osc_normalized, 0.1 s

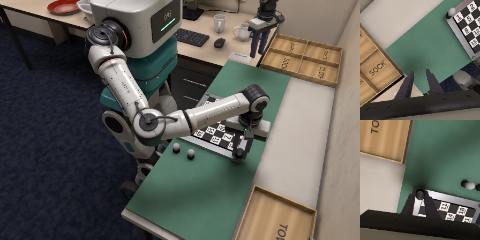R 522 -183 54, -1 1 -100, -100 -9 1, 26. L 424 326 147, 0 0 -100, -49 -87 0, 40. Base. Camera 586 -760 788, -32 62 -72, 89 45 -1

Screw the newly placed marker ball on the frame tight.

[0.000, 0.000, 0.000, 0.000, 0.000, -0.184, 0.65, 0.000, 0.000, 0.000, 0.000, 0.000, 0.000, 0.37, 0.000, 0.000, 0.000]
